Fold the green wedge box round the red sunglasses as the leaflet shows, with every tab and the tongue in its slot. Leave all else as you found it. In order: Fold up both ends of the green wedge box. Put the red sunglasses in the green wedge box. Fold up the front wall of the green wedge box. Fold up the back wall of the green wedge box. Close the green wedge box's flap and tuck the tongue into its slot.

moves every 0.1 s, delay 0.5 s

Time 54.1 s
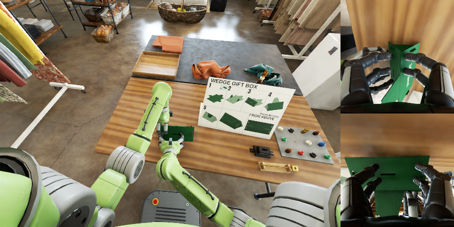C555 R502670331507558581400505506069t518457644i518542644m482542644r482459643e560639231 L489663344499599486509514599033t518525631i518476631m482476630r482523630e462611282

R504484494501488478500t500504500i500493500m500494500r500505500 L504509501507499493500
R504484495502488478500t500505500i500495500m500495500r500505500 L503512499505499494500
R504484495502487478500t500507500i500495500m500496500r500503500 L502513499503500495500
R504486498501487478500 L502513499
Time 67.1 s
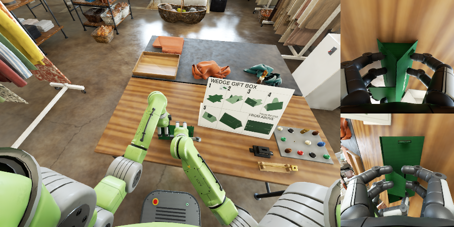C554 R512664338505575566494566425016t518484630i518516630m482517631r482484630e552633235 L492673348512599500507500600048t518532631i518468630m482470630r482529630e459622277

hold
R499501499504500500500
R499502498508500499500r500498502
R500503497509500499500m500497499r500498502
R500503496509500500500m500498499
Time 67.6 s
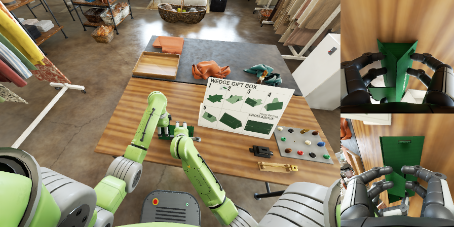C554 R512664338505575566494566425016t518484630i518516630m482516631r482484630e552633235 L492673348512599500507500600048t518532631i518468630m482470630r482529630e459622277

R500505492508500500500r500501501
R499508488506500499500r500502500
R499511490500500500500r500503499
R499513493495500500500m500502501
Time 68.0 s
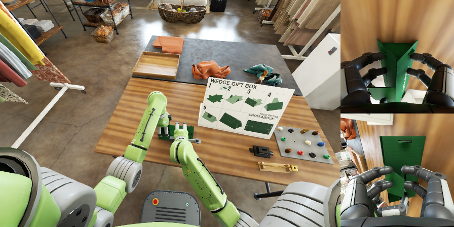C554 R512664338505568573495573432016t518484630i518516630m482515630r482482632e555633232 L492673348512599500507500600048t518532631i518468630m482470630r482529630e459622276

R500513498499500500500r500502498
R500510503506500500500
R500506503506500500500
hold
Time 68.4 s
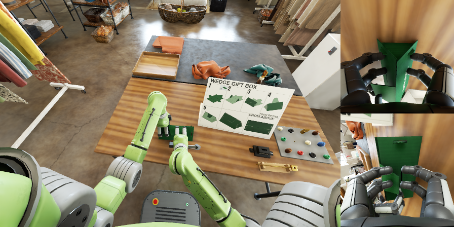C554 R512667334506563577495578437016t518484630i518516630m482514629r482482633e559634228 L492673348512599500507500600048t518532631i518468630m482470630r482529630e459622276

hold
hold
hold
hold
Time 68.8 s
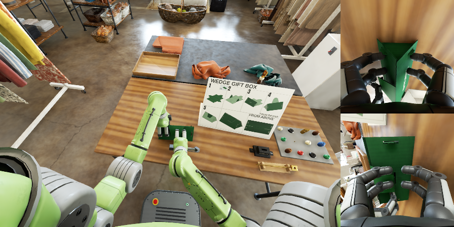C554 R512671334506560579495580440016t518484630i518516630m482515630r482484631e560634227 L492673348512599500508500600048t518532631i518468630m482470630r482529630e459622276

R499500500
hold
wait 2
R500503502502500499500
R500506504504500499500
